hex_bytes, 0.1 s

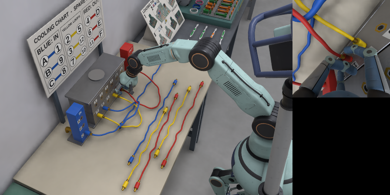R -132 1107 1111, -34 93 13, -87 -36 32, 33, tips 0 29 103, 19 5 139, -23 10 142. Base. Camera 2014, -1 72 69, 100 1 0

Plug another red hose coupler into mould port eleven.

8777C5757800800800F078006A68C180580B7DE800800800800800800
